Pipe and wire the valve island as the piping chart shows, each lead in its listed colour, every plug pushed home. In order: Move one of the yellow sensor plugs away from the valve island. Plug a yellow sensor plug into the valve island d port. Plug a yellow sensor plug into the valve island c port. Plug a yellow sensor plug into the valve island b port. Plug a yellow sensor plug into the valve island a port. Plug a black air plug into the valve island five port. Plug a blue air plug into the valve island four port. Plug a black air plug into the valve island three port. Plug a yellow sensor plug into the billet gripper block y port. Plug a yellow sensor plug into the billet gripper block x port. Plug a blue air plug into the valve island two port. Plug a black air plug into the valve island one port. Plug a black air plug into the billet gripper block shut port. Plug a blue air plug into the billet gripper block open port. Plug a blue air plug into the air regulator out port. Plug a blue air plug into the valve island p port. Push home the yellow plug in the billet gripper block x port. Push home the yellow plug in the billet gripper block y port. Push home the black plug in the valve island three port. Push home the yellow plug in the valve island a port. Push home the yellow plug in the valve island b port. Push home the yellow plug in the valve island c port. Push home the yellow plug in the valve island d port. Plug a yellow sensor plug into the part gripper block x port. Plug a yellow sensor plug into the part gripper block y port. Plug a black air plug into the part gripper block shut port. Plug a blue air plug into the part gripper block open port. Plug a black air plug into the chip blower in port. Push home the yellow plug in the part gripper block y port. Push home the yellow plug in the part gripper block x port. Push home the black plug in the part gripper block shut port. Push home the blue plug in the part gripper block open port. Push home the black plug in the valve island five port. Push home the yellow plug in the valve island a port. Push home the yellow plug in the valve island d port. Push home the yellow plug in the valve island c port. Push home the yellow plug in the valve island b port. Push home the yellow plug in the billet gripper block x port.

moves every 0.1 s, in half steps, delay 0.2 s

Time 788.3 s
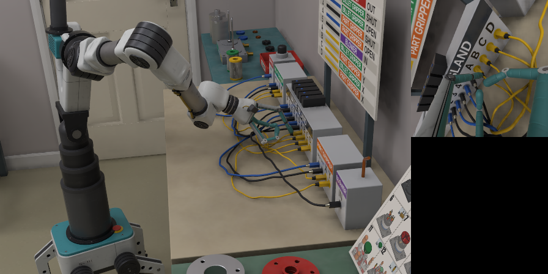C527 R558709660585552503448585496010t500503698i513507646m486508646e457612598

R523492501
R523494501t500489505
R522496500
Rt500486507
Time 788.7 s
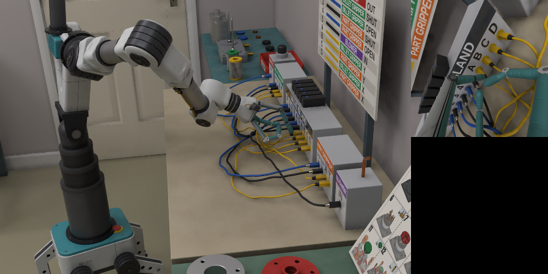C527 R559708660585553503447585496015t500511695i513507646m486508646e457611599

Rt500481509
Rt500479510
Rt500477511
Rt500475511
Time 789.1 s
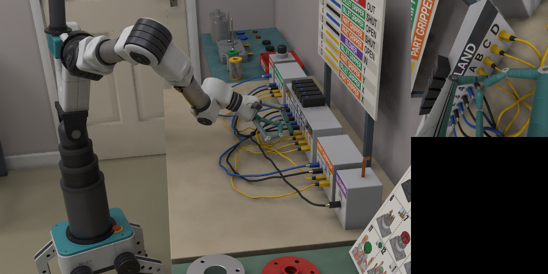C527 R560707660585553503447585496017t500514693i513507646m486508646e457610600

Rt500475511
Rt500476510
Rt500475510
R512500501t500474510
R506500499t500473510
R496500499t500472510
